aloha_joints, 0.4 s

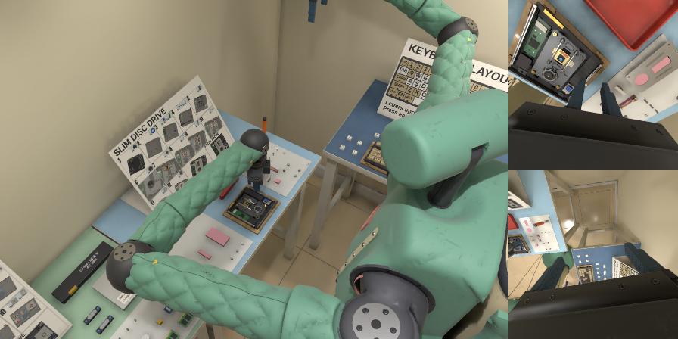R joints -27 87 54 105 95 -116 14, 543 -718 1225, 0 0 -100, 0 -100 0, 110. L joints 77 7 -96 108 -104 84 -56, 530 -236 847, -3 -5 -100, 37 -93 3, 29. Torso joints 672. Camera 174 535 1978, 27 -57 -78, -90 -44 0
[1.344, 0.127, -1.674, 1.886, -1.811, 1.459, -0.983, 0.26, -0.472, 1.526, 0.941, 1.830, 1.650, -2.028, 0.247, 1.00, 0.672]

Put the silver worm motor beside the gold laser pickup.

[1.314, 0.089, -1.646, 1.851, -1.833, 1.459, -0.722, 0.33, -0.472, 1.526, 0.941, 1.830, 1.650, -2.028, 0.247, 1.00, 0.672]
